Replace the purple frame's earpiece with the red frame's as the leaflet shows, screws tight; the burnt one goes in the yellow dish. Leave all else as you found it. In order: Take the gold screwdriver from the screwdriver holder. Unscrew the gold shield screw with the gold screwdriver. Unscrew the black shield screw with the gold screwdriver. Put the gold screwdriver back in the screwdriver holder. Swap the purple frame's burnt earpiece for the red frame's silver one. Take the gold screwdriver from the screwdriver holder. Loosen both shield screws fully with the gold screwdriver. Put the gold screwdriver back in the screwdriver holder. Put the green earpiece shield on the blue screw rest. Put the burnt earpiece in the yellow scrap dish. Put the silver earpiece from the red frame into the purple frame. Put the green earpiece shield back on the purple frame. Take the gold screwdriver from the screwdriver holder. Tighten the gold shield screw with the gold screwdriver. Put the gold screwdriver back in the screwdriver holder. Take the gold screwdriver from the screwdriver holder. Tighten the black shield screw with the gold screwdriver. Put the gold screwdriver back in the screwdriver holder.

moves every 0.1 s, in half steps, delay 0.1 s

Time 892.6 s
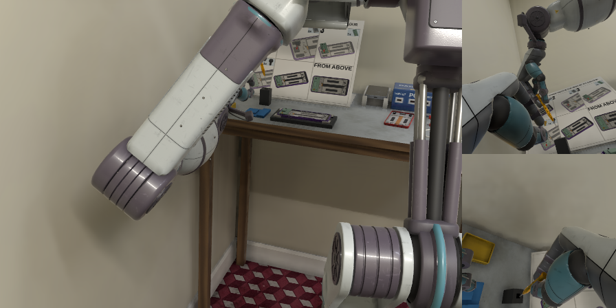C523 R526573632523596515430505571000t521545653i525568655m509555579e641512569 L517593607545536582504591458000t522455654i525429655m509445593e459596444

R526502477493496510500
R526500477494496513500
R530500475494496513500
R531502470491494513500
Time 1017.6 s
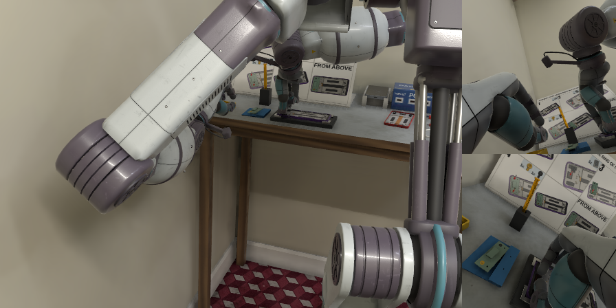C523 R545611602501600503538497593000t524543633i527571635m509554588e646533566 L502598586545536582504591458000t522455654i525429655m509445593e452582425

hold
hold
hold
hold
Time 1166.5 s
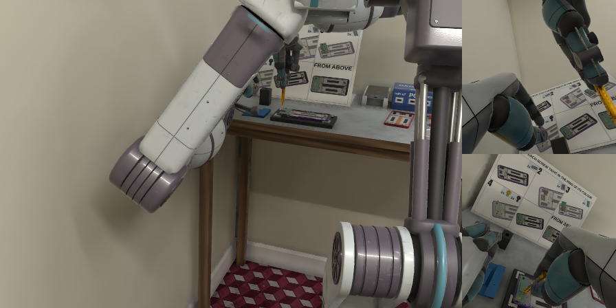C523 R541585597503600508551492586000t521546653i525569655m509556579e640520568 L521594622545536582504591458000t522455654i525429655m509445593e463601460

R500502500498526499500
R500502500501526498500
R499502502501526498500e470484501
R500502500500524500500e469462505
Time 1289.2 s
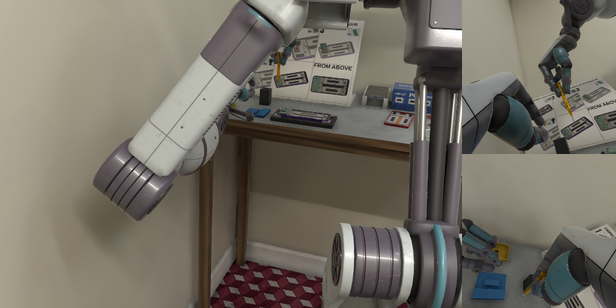C523 R540574619494600504428493569000t521546653i525567655m509556578e667492565 L518593608545536582504591458000t522455654i525429655m509445593e460597445

R524512463 L508502527
R520514465498496499500 L509502528
R515514471e517500493 L509500528
R510514482500496500500 L508500530
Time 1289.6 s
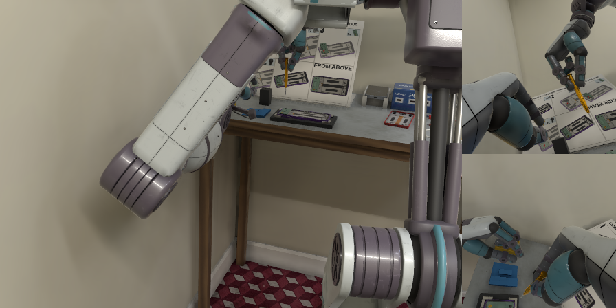C523 R545576611493600502426494567000t522546653i525567655m509556578e675494563 L519594614545536582504591458000t522455654i525429655m509445593e461599451

R506516492 L508500530
R503522495498496499500 L508504530
R500514500 L509498533
R499514502500496500500 L510500531
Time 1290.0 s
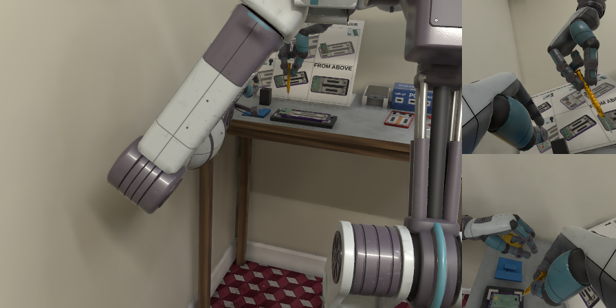C523 R546580609493600502425494565000t522546653i525567655m509556578e677495562 L521594621545536582504591458000t522455654i525429655m509445593e463601459

R500516500 L508500530
R500512500 L508498527
R500508500499498502500 L506498526
R500508500 L507500522
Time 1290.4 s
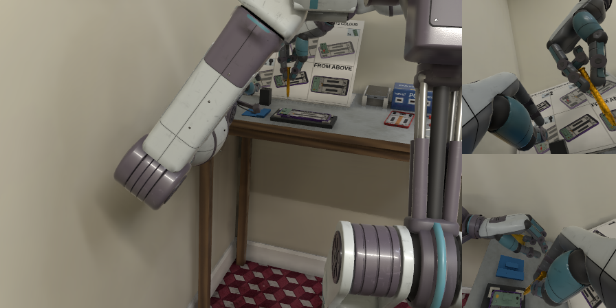C523 R546583609493600502424494564000t522546653i525567655m509556578e676497563 L523594627545536582504591458000t522455654i525429655m509445593e464602464

R500508500 L506498519
L505500511
hold
hold
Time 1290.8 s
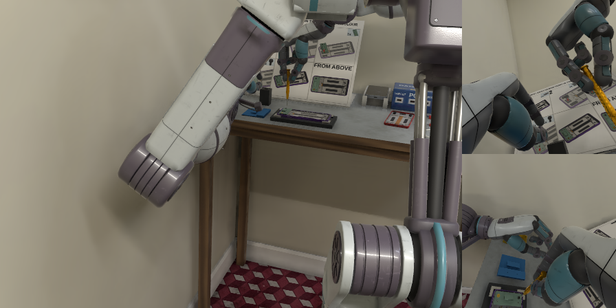C523 R546584609493600501423494564000t522546653i525567655m509556578e676498563 L524593630545536582504591458000t522455654i525429655m509445593e465602468

hold
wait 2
R502502501500498503500
hold
R503502500499498504500
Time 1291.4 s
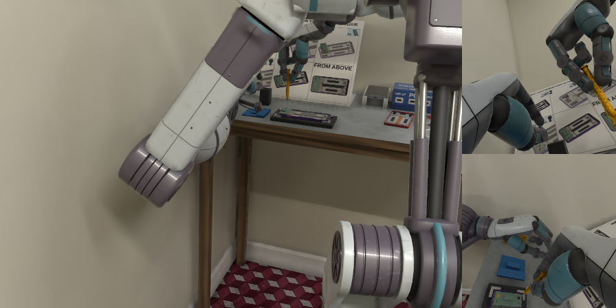C523 R546584609492600501423493563000t522546653i525567655m509556578e677498562 L524593630545536582504591458000t522455654i525429655m509445593e465603468

R501502498
R501504498499498502500
hold
R499502502
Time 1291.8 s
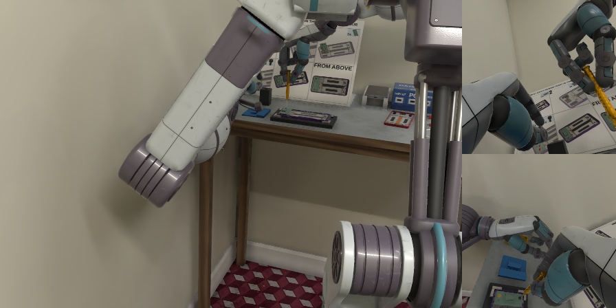C523 R546585609490599501422492562000t522546653i525567655m509556578e678500562 L524593630545536582504591458000t522455654i525429655m509445593e465603468

hold
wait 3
R500502500
R500504500
hold
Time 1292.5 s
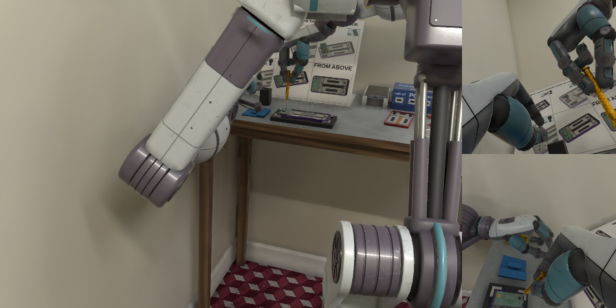C523 R546585609490599501422492562000t522546653i525567655m509556578e678500562 L524593630545536582504591458000t522455654i525429655m509445593e465603468

hold
hold
R499502502
hold
hold
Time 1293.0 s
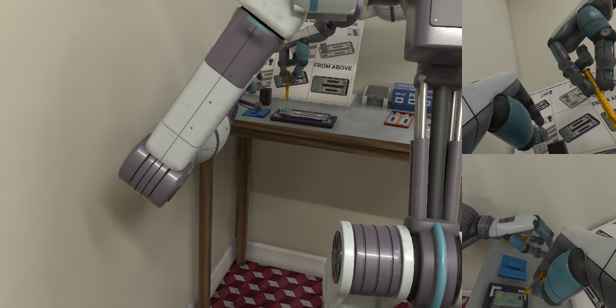C523 R546586609490599501422492562000t522546653i525567655m509556578e678500562 L524593630545536582504591458000t522455654i525429655m509445593e465603468

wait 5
R500504500
hold
R500506500
hold
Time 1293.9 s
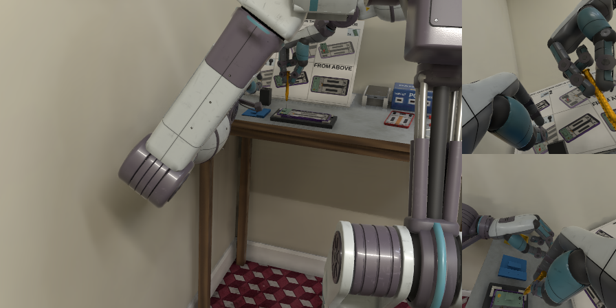C523 R546586609490599501422492562000t522546653i525567655m509556578e678500562 L524593630545536582504591458000t522455654i525429655m509445593e465602468

hold
hold
R501506498500504500500
R500504497500508500500t505518494
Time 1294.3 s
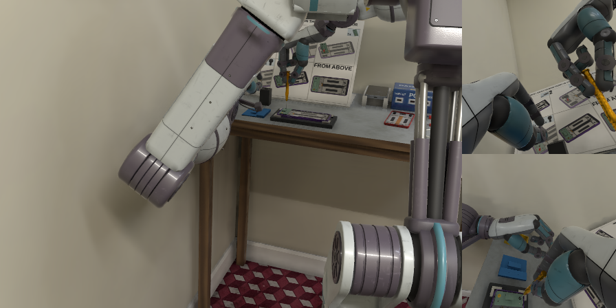C523 R546586609490599501422492562000t522546653i525567655m509556578e678500562 L524593630545536582504591458000t522455654i525429655m509445593e465603468

R500504497500514500500
R498504499502518501500
R500504500502522501500e499516502
R500504500500526500500
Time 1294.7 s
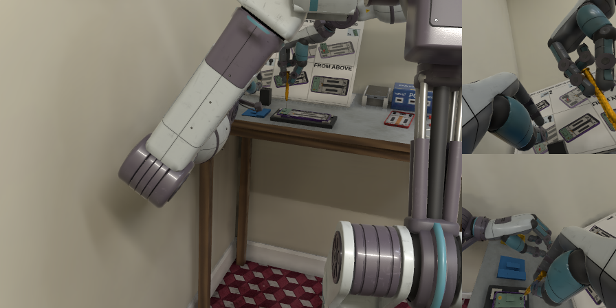C523 R545586609489599502428491569000t522546653i525567655m509556578e678503562 L524593630545536582504591458000t522455654i525429655m509445593e465603468

R500504500501526498500
R500504500501526498500
R500504497500524500500
R500504500500524500500
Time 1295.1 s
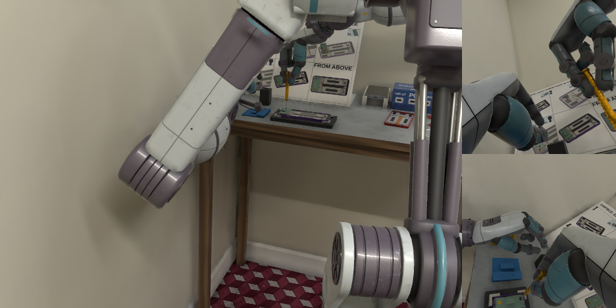C523 R546586609490599504442491581000t522546653i525567655m509556578e677506563 L524593630545536582504591458000t522455654i525429655m509445593e465603468

R499504502501526498500
R498504499501526498500
R498504499501526498500
R500504500500526500500
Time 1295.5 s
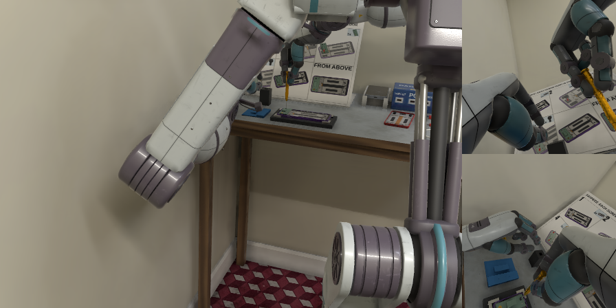C523 R546586609491599506458491590000t522546653i525567655m509556578e674509563 L524593630545536582504591458000t522455654i525429655m509445593e465603468

R500504500500524500500
R500504500501524498500
R500504500501526498500
R500504500501526498500
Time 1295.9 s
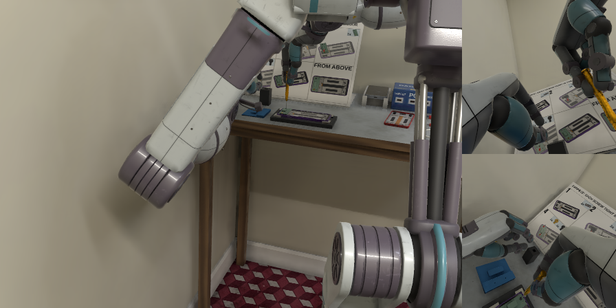C523 R546586608492599508477490597000t522546653i525567655m509556578e669512565 L524593630545536582504591458000t522455654i525429655m509445593e465603468

R498504499500526497500
R497504500498526499500
R499504502500526500500
R500504500501526498500
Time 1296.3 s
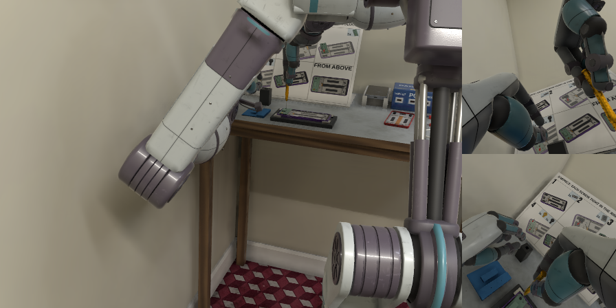C523 R546586608493599509494491599000t522546653i525567655m509556578e665513566 L524593630545536582504591458000t522455654i525429655m509445593e465603468

R500504500501526498500
R498504499500524497500
R498504499498524499500
R499504502500526500500
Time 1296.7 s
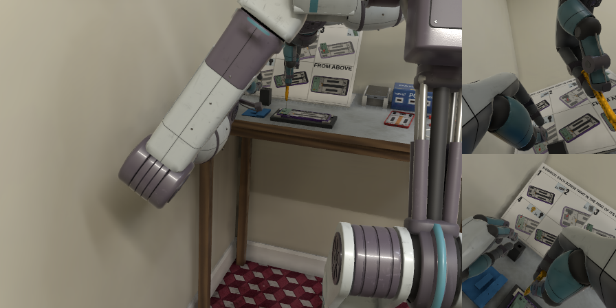C523 R546586608495599510512491599000t522546653i525567655m509556578e659515567 L524593630545536582504591458000t522455654i525429655m509445593e465603468

R500504500501526498500
R498506499501526498500
R498506499498526499500
R500504500498526499500
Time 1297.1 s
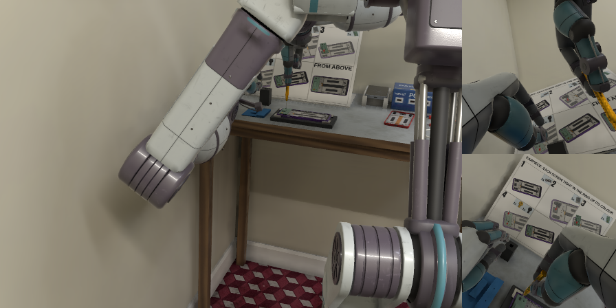C523 R546586608497599511530491595000t522546653i525567655m509556578e653517568 L524593630545536582504591458000t522455654i525429655m509445593e465603468

R499504502501526498500
R497504500501524498500e465494505
R500504500500524497500
R500504500498526499500
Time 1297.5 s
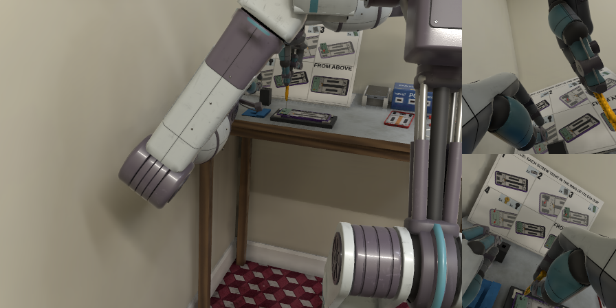C523 R546586608499599511547491588000t522546653i525567655m509556578e647518568 L524593630545536582504591458000t522455654i525429655m509445593e465603468

R499506502500526500500
R499506502501526498500
R497504500500526497500
R497504500498524499500
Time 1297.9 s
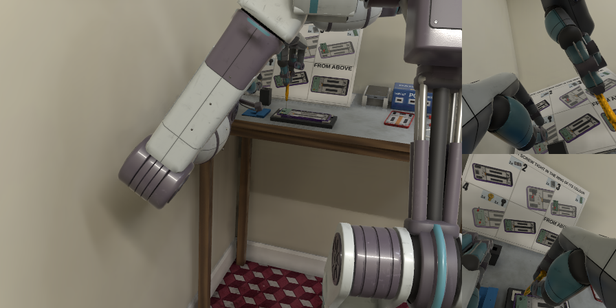C523 R546586608501599511563491577000t522546653i525567655m509556578e640519569 L524593630545536582504591458000t522455654i525429655m509445593e465603468

R499506502500524500500
R502506501500526500500
R500504500498524499500
R498504499500520497500e474494499
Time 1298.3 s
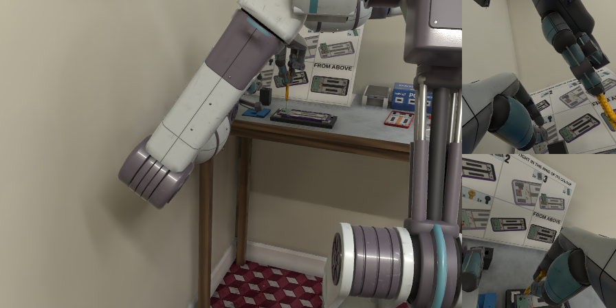C523 R546586608503599510576491564000t522546653i525567655m509556578e635522568 L524593630545536582504591458000t522455654i525429655m509445593e465603468

R500506500501516498500e479480502
R500506500500512500500e486480502
R501504498
hold
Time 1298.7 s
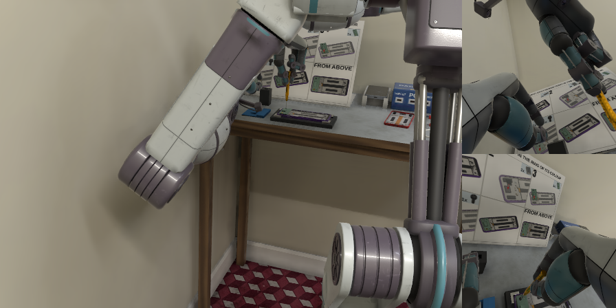C523 R546586608505599510583491555000t522546653i525567655m509556578e631519568 L524594630545536582504591458000t522455654i525429655m509445593e465603468

hold
hold
R499506502500506500500e491496499
R499506502500510500500e486490500
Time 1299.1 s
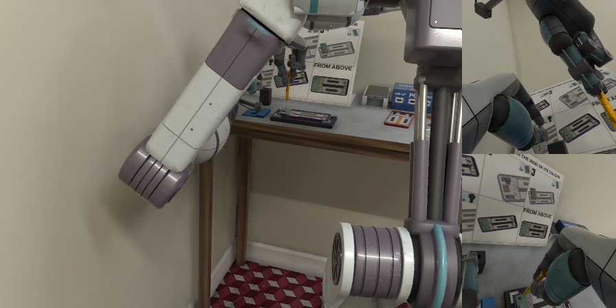C523 R546586608505599510584491554000t522546653i525567655m509556578e631519568 L524593630545536582504591458000t522455654i525429655m509445593e465603468

R499506502498514499500e480484501
R499506502498518499500e477480501
R499506502500522500500e473476501 L499500502
R499506502500524500500e471476499
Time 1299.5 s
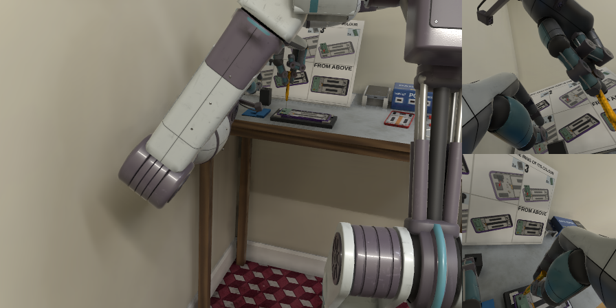C523 R546586608506599509589491545000t522546653i525567655m509556578e627515569 L524593630545536582504591458000t522455654i525429655m509445593e465603468

R499506502500526500500e470478498
R499506502498526499500e470480498
R499504502498526499500e472482498
R499504502500526500500e473484496
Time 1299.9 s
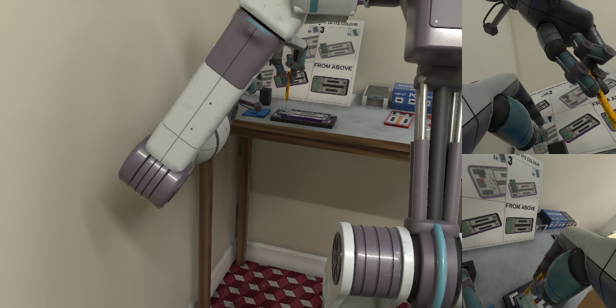C523 R546586608507599508595491528000t522546653i525567655m509556578e621510568 L524593630545536582504591458000t522455654i525429655m509445593e465603468

R499504502500526500500e473486496
R499506502498526499500e476488496
R500506500498524499500e476492496
R499504502500524500500e479490495
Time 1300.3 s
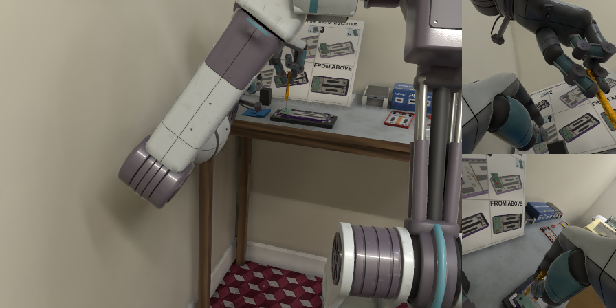C523 R546586608509599506599491510000t522546653i525567655m509556578e616507568 L524594630545536582504591458000t522455654i525429655m509445593e465603468

R500506503500526500500e479492495
R500506500498526499500e478494497
R499504502497526500500e481496496
R499504502499526502500e482498495
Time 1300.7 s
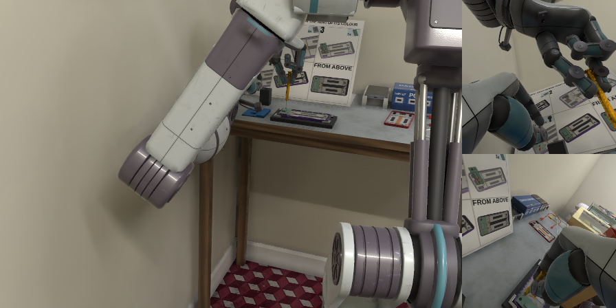C523 R546586608510599505599490491000t522546653i525567655m509556578e611504567 L524593630545536582504591458000t522455654i525429655m509445593e465603468

R500504503500524500500e482496495
R499506502500524500500e481498496
R500506500500526500500e485502497
R500504500500526500500e485500497
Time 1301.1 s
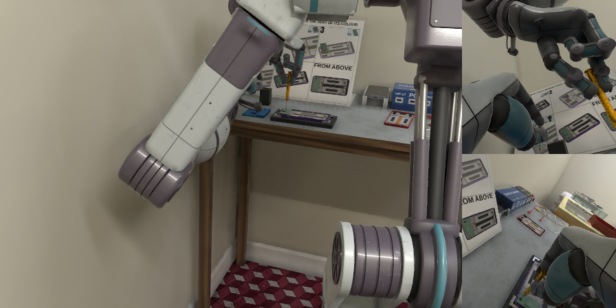C523 R546586608510599503596491473000t522546653i525567655m509556578e608504566 L524594630545536582504591458000t522455654i525429655m509445593e465603468

R500506503498524499500
R500506503498524499500e485504497
R499504502499526502500
R499504502499526502500e492502497
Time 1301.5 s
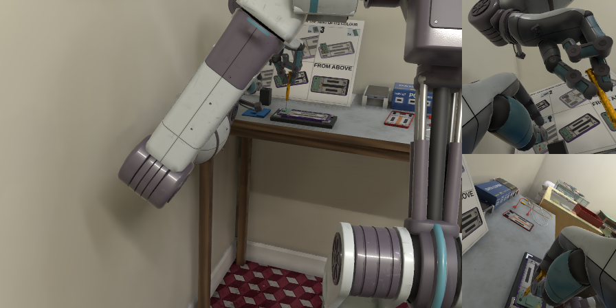C523 R546586608511599500589490455000t522546653i525567655m509556578e605504565 L524593630545536582504591458000t522455654i525429655m509445593e465603468

R502506501500526500500
R502506501500526500500e492504497
R500506500500524500500
R499506502500524500500
